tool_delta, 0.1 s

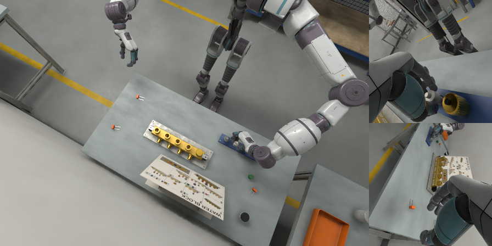R -318 1015 702, -35 86 -36, 72 0 -70, 48, tips 22 24 153, 30 92 155, 6 92 154. L 330 1162 238, -26 97 -3, 25 4 -97, 19, tips 21 -37 153, 35 -77 155, 8 -76 154. Camera 1219, 2 95 30, 100 -2 0

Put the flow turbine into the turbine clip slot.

R500500500t500500500i500500500 L494499480500500500485t503476492i498514496m500510496
